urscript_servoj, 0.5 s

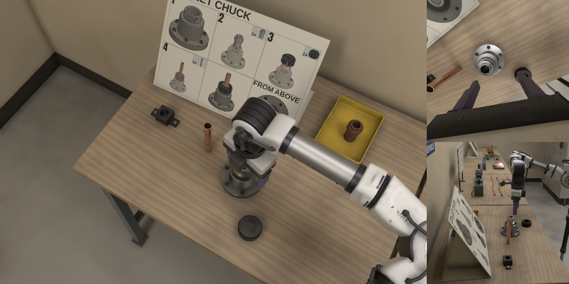R joints 25 105 -83 111 -73 91 -78, 621 240 134, 0 0 -100, -26 -97 0, 82. Torso joints 583. Base. Camera 242 94 1040, 39 24 -89, 52 -86 -1
servoj([0.4443, 1.8316, -1.4454, 1.9435, -1.2822, 1.5891, -1.3596])
rq_move(64)
set_torso([0.583])
set_base([0.000, 0.000, 0.0000])

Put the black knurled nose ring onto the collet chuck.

servoj([0.6302, 1.7675, -1.4585, 2.2891, -1.3457, 1.5296, -1.3794])
set_base([0.000, 0.000, -0.0001])
